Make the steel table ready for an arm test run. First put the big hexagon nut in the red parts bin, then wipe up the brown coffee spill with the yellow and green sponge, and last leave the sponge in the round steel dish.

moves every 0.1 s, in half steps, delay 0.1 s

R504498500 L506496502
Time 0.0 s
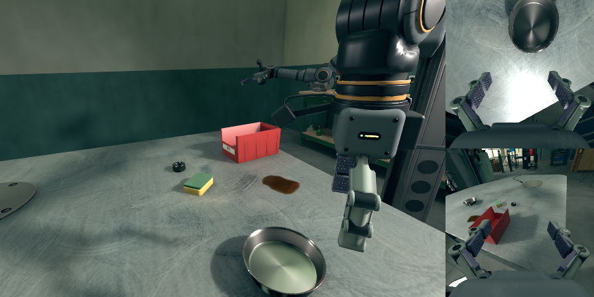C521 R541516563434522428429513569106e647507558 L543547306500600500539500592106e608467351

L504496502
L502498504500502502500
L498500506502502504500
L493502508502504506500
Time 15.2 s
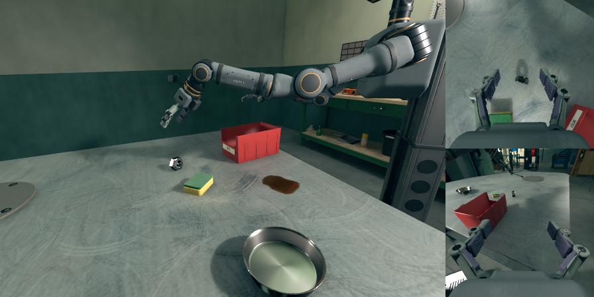C521 R541541561434521428427506568106e648540559 L454542440440575528545503589083e569512418

L498476504501520510500
L500482502499514508500
L502490500
hold
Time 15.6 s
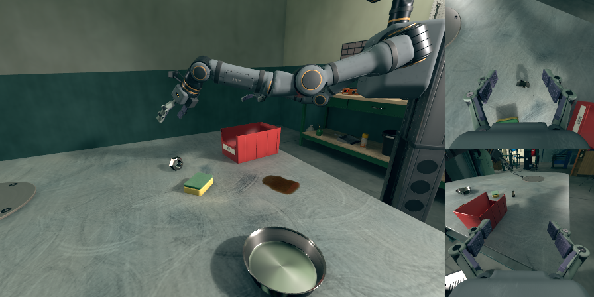C521 R541541561434521428427506568106e648540559 L453539441439572535555506583088e569510416

hold
hold
R502500500
R504508500e494506500 L506506500e498504502
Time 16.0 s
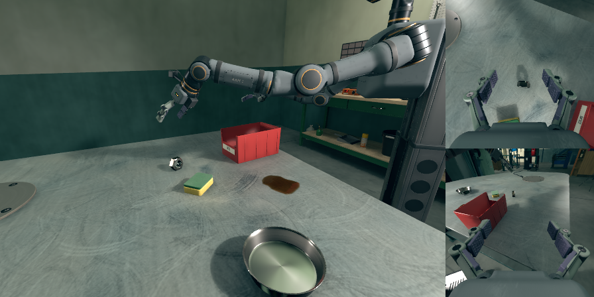C521 R541541561434521428427506568106e648540559 L453539441439571535555506583088e569510416

R504520500e494520500 L506520500e498518502
R504536498e494538500 L504538500e498534504
R502552498e494548500 L504552500e498546504
R502566500e494554498 L504564500e500552502
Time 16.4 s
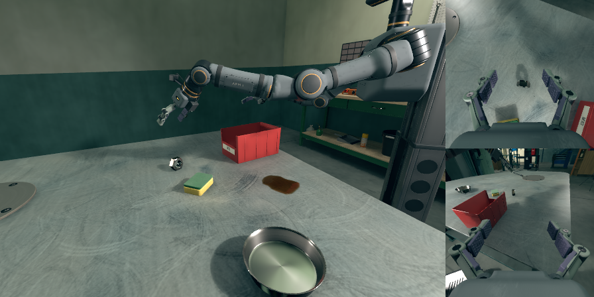C521 R542545561434521428427506568106e648543559 L453543441439571535555506583088e569513416

R502566500e494554498 L504566498e500554502
R502560500e494554498 L504560498e500552502
R502554498e494554500 L504554498e498550502
R502556498e494554500 L504554498e498552502
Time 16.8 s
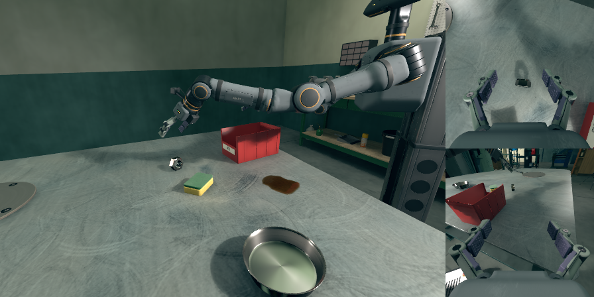C521 R541556561434521428427506568106e648552559 L453554441439571535555506583088e569523416

R504554498e494554500 L504554500e498552504
R504556500e494554500 L504556500e498552502
R504554500e496554500 L506554500e498552502
R502554500e494552500 L506552500e498550502
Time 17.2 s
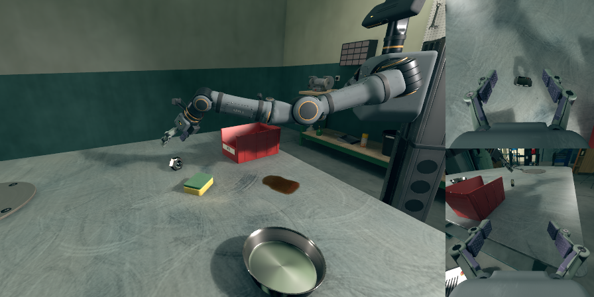C521 R542566561434521428427506568106e648562559 L453564441439571535555506583088e569532416

R502554500e494552500 L506552498e498550502
R502552498e494552500 L504550498e498548502
R502544498e494552502 L504544498e498546502
R502532498e494542502 L504532500e498536504
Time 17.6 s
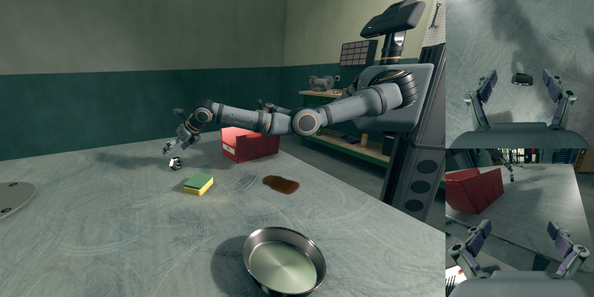C521 R541575561434521428427506568106e647571559 L453573441439571535555506583088e569542416

hold
hold
hold
hold
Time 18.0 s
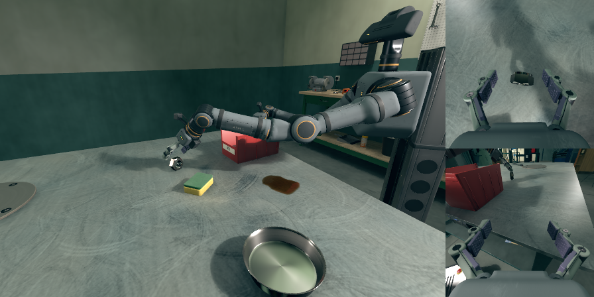C521 R541578561434521428427506568106e647577559 L453576441439571535555506583088e569547416

hold
hold
L504500500500500500497
L504514500
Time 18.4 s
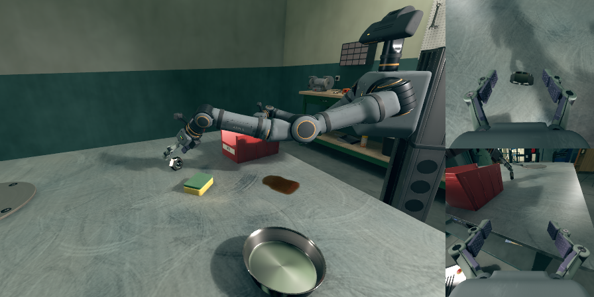C521 R541578561434521428427506568106e647577559 L453576441439571535555506583088e569547416

L504530500500502502495
L504544500
L504550500
L506544500502502500500
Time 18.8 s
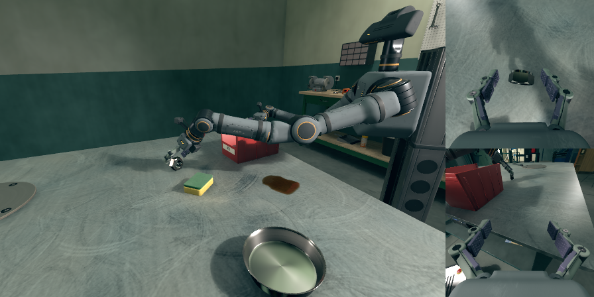C521 R541578561434521428427506568106e647577559 L453581441439571535556507583083e569548416

L506532500
L506518500
L504506500500500500503
L504500500500500500503
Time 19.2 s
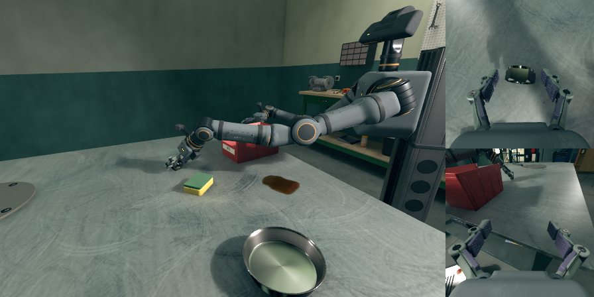C521 R541578561434521428427506568106e647577559 L453587441440571536557506582083e569549416

L504498500500500500460
L506496500500500500460
L506496498500500500460
L506496498500500500464
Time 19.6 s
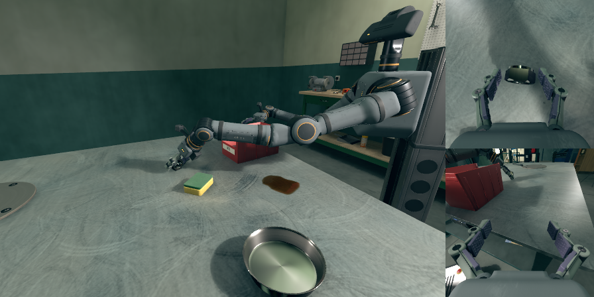C521 R541578561434521428427506568106e647577559 L453587441440571536557506582068e569548416

hold
hold
hold
hold
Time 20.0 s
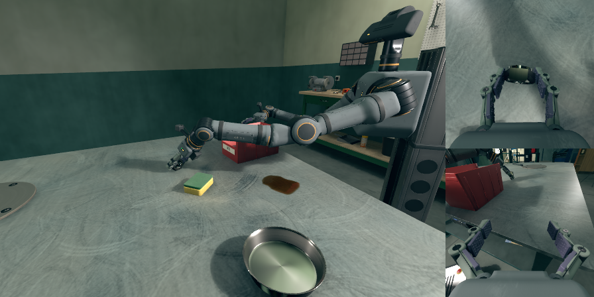C521 R541578561434521428427506568106e647577559 L453587441440571537557506582058e569549416

R502496500 L504494500
R502488500e496488500 L504488500e498486504
R504476500e496476500 L504474500e500474504
R504460500e496460500 L504458500e500460502
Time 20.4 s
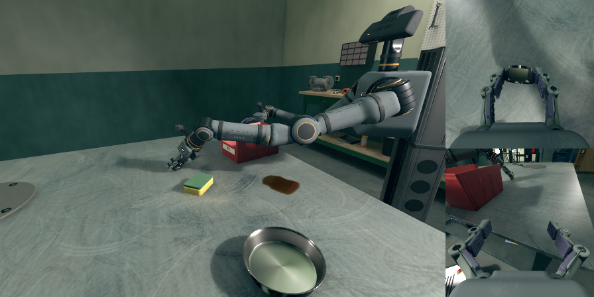C521 R541578561434521428427506568106e647577559 L453587441440571536557506582058e569548416

R504448498e496450500 L506444498e500450502
R504436498e494444500 L508432499e498444502
R504436498e494442500 L506430498e498442502
R502438500e494442500 L506434500e498442504
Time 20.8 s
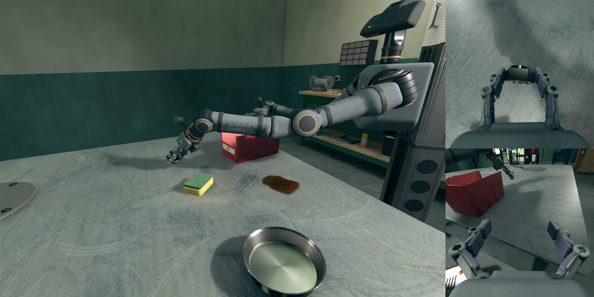C521 R541569561434521428427506568106e647570559 L453578441440571536557506582058e569542416

R504446500e494444500 L506442500e498442504
R502446500e494444500 L506444500e498444504
R504450500e494446500 L506446500e498444504
R504450500e494446500 L506446498e498444504
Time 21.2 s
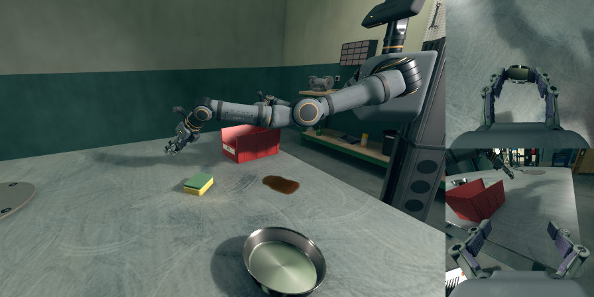C521 R541560561434521428427506568106e647562559 L453569441440571536557506582058e569533416

R504448500e494446500 L506444498e498442504
R504446500e494444500 L506446498e498442504
R504444498e494444500 L506442500e498442504
R504446498e494444500 L506444500e498442504
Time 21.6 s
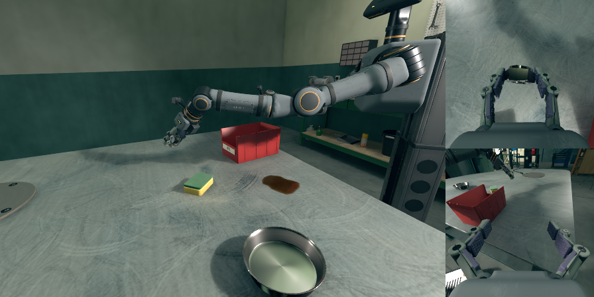C521 R541552561434521428427506568106e647553559 L453560441440571536557506582058e569525416

R502446498e494444500 L506444500e498442504
R502446500e494444500 L506444500e498440504
R502446500e494444500 L506444500e498442504
R504448500e494444500 L506444498e498442504
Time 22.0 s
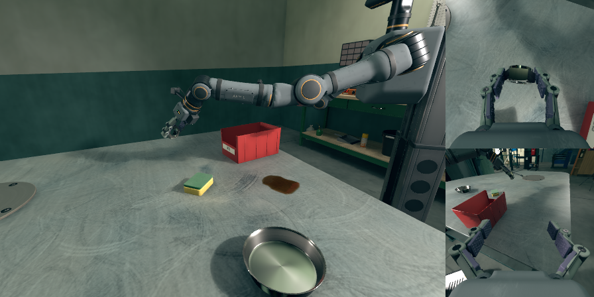C521 R541543561434521428427506568106e647545559 L453552441440571536557506582058e569517416

R504448500e494444500 L506446498e498442504
R504448500e494444500 L506446498e498442504
R504448500e494444500 L506446500e498442504
R504450498e494446498 L506448500e498442504
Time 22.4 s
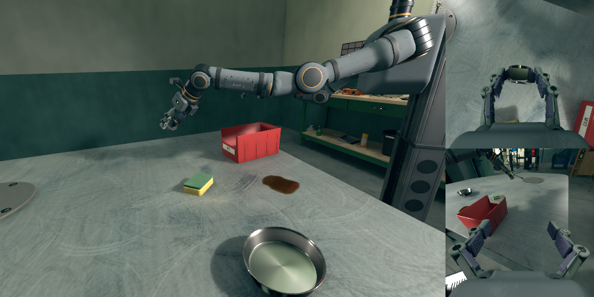C521 R541535561434521428427506568106e647536559 L453544441440571536557506582058e569508416

R504458498e494446498 L506456500e498442506
R504470498e494458498 L506468498e498454504
hold
hold
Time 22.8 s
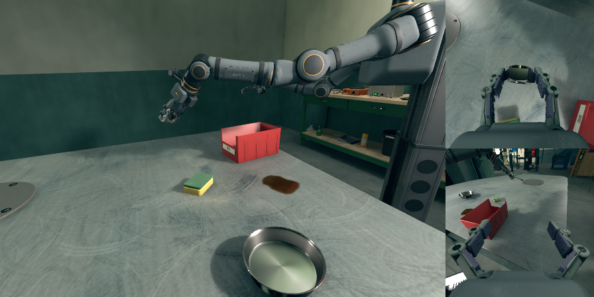C521 R541529561434521428427506568106e648528559 L453537441440571536557506582058e569500416

L506494500
hold
hold
hold
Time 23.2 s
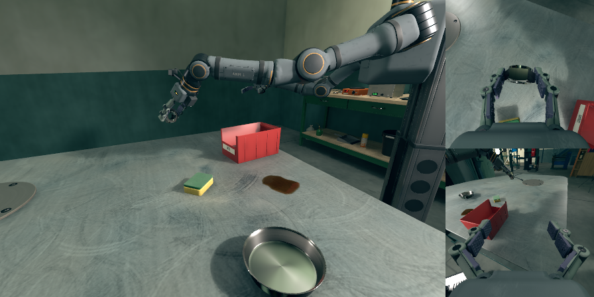C521 R541528561434521428427506568106e648527559 L453537441440571536557506582058e569499416

L525494508498496496500
L547498517495490490500
L572506529493484481500
L587512538492480475500
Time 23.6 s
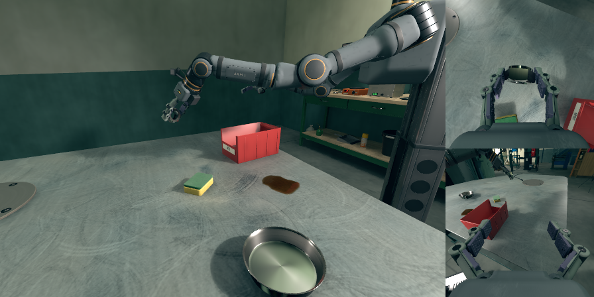C521 R541528561434521428427506568106e648527559 L456537442441574533554505584058e571503416

L605518546492476469500
L614522552490474467500
L622524555488470467500
L624524557486468467500
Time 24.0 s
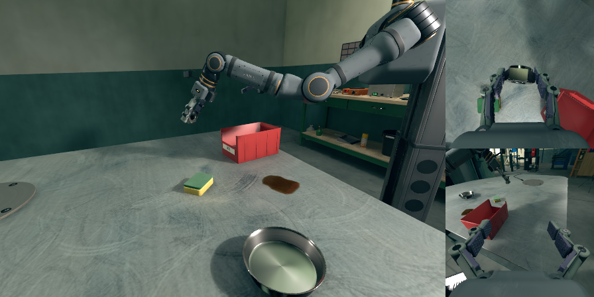C521 R541528561434521428427506568106e648527559 L473541450450584522543502590058e577515419

L626524557486466469500
L626524557486466471500
L624524555486468475500
L622522553486468477500
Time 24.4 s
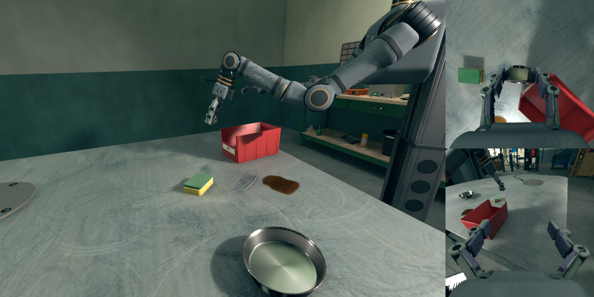C521 R541528561434521428427506568106e648527559 L493545459462592507526503597058e584524428

L613520550487470481500
L603518546487472483500
L587516538489476487500
L574514531491478489500
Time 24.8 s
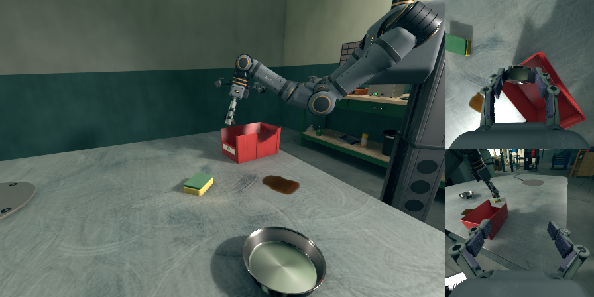C521 R542528561434521428427506568106e648527559 L511549468471596495510509599058e594529440

L558510524493484491500
L545506517494488494500
L527502510
hold
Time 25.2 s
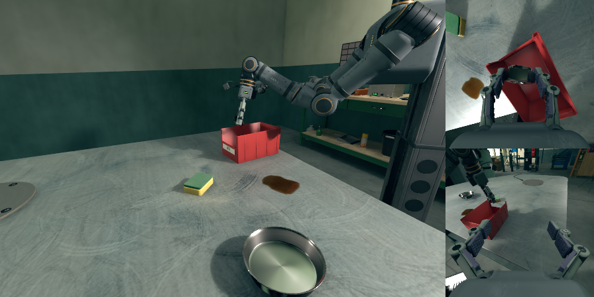C521 R542528561434521428427506568106e648527559 L520551472476596488501513599058e600531447

hold
hold
hold
hold
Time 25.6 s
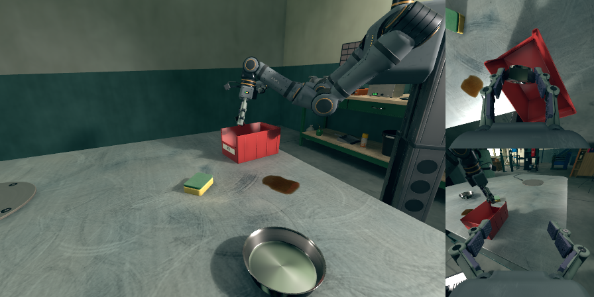C521 R541528561434521428427506568106e648527559 L521552472477597488501513599058e601531448

hold
hold
L500496498
hold
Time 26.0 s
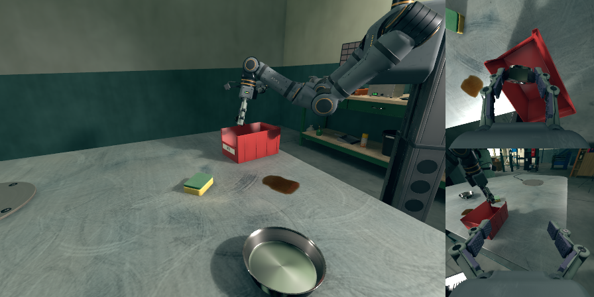C521 R542528561434521428427506568106e648527559 L521551472477597488501513599058e601531448

hold
hold
hold
L504516496
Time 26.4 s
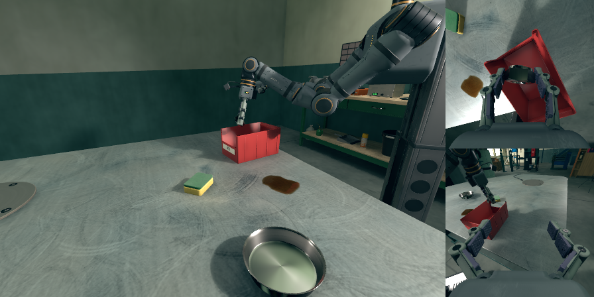C521 R541528561434521428427506568106e648527559 L520552472477597488501513599058e601531448

L504542494
L504574494
L502594494
L502602496
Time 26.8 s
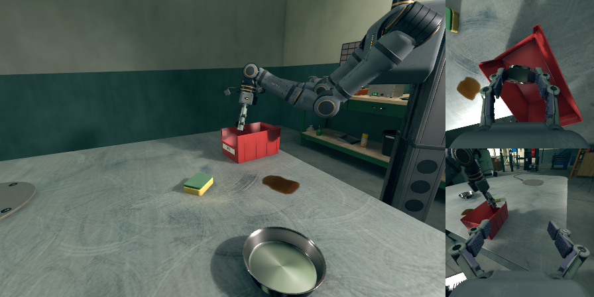C521 R542528561434521428427506568106e648527559 L520559472477597487501513599058e602533447

L502602496
L504592498
L502578498
L504560498
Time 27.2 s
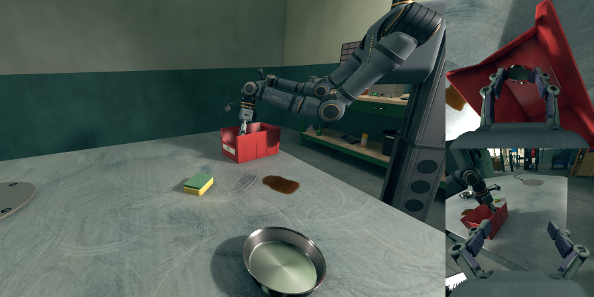C521 R541528561434521428427506568106e648527559 L520576472477597487501513599058e606536444

L502542498
L502526498
L502514498500500500515
L502506498500500500509
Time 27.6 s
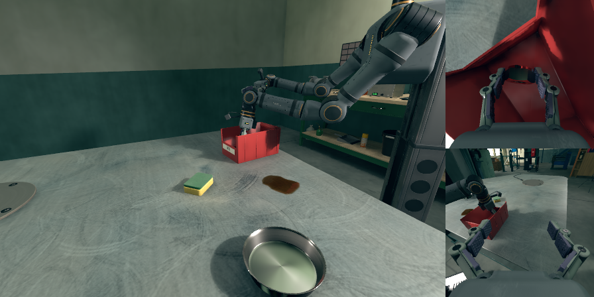C521 R541528561434521428427506568106e648527559 L520584472477597487501513599058e607537443

hold
hold
hold
hold
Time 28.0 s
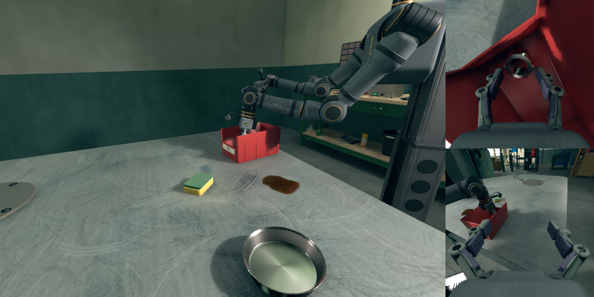C521 R542528561434521428427506568106e648527559 L520585472477597487501513599067e607537443

hold
hold
hold
L502476498
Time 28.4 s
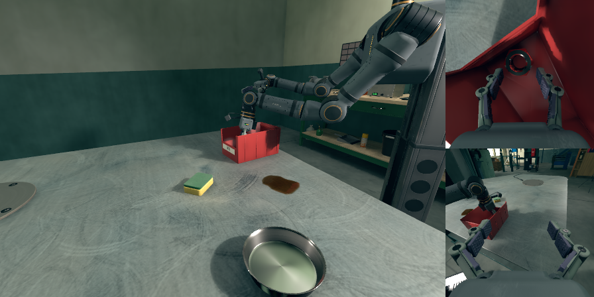C521 R542528561434521428427506568106e647527559 L520585472477597487501513599067e607537443

L502452498
L502422498
L502400498
L500382496500498500500
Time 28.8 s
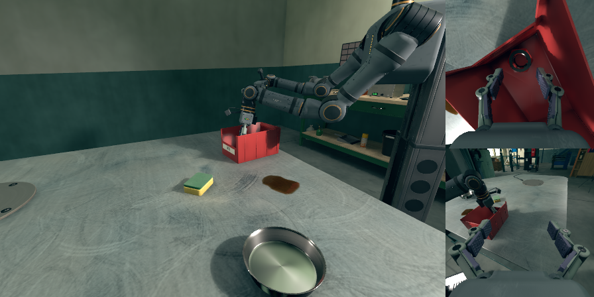C521 R542528561434521428427506568106e647527559 L521577472477596488501513599067e607537444

L497376490500494502503
L483398465504484504500
L468432440507472509506
L454468418509462511500
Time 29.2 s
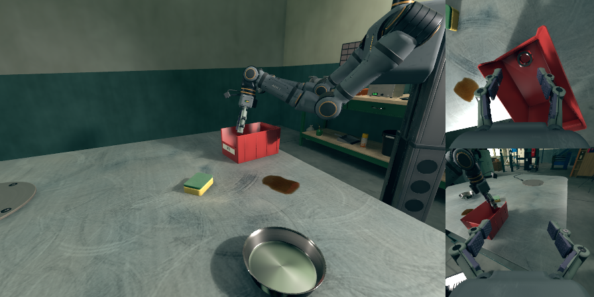C521 R542528561434521428427506568106e647527559 L519559469476596488496512599071e603534446

L449490408511458513503
L447504404511456513500
L447508404511456513503
L447510402511454511500
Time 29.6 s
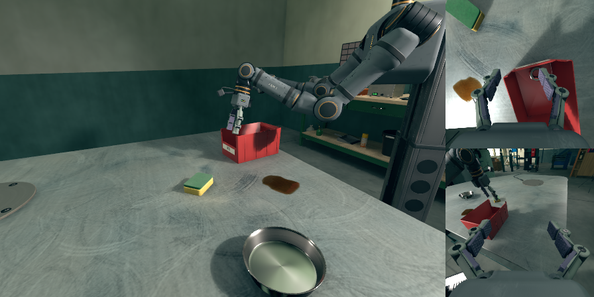C521 R541528561434521428427506568106e647527559 L510557455472595487472505596077e597534435

L445510402509454511504
L445512400509454509500
L445512402508454507503
L447512402506454506500
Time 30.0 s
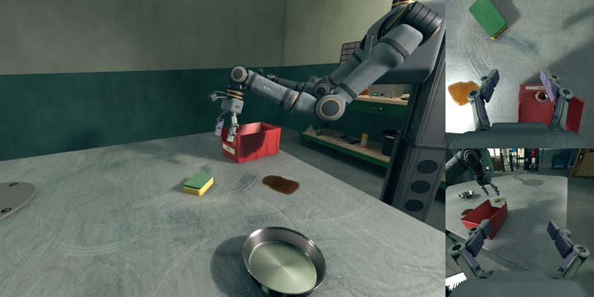C521 R542528561434521428427506568106e648527559 L501559439471594485448497585084e591532423

L447512402504452506503
L447510402504452506500
L449510404502454506503
L452508410502458504500
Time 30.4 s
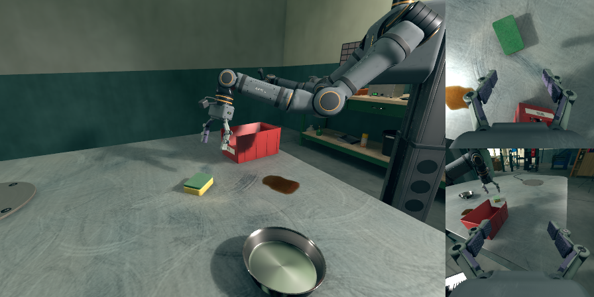C521 R541528561434521428427506568106e648527559 L492562422473594480426494567090e585526415

L456508419500462504500
L463506431500466504500
L470506442498472504500
L477504454498478504500
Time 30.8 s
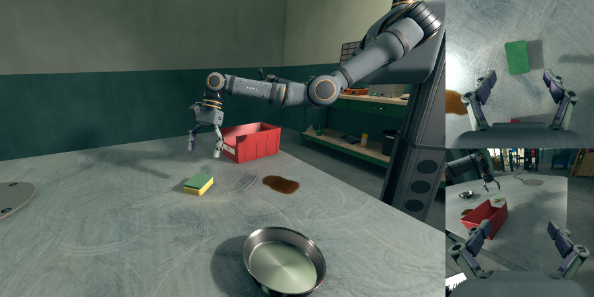C521 R541528561434521428427506568106e648527559 L484564409477594475413492549091e579518413

L484502467498484504505
L491498479
L499498492500496502500
L502496498
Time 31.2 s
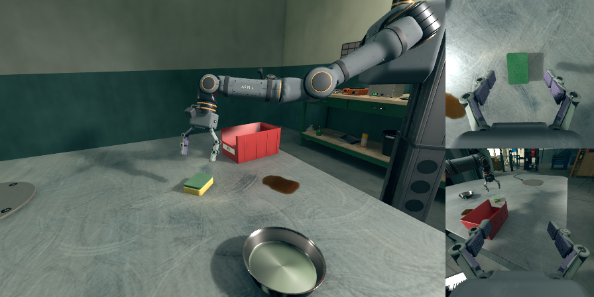C521 R541528561434521428427506568106e648527559 L481564404478594472409491541096e575512413

L504496500500500500497
hold
hold
hold
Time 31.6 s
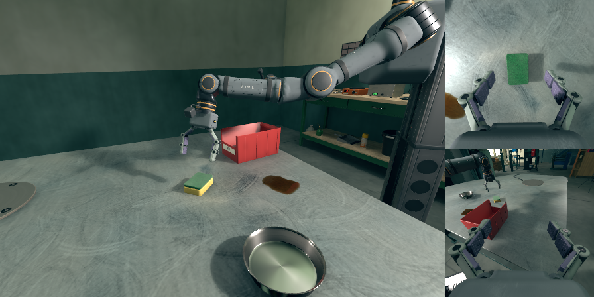C521 R541528561434521428427506568106e648527559 L481564403479594472409491541094e575512413

L504498500
hold
hold
hold
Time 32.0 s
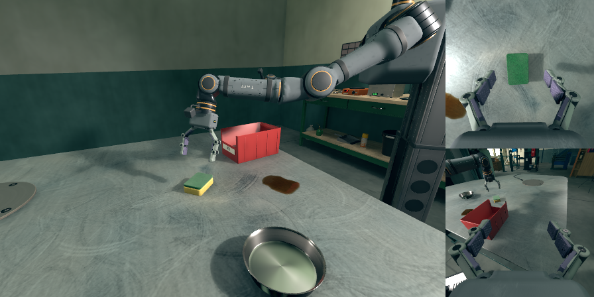C521 R541528561434521428427506568106e648527559 L481564403479594472409492541094e575512413

hold
L506496500
hold
hold
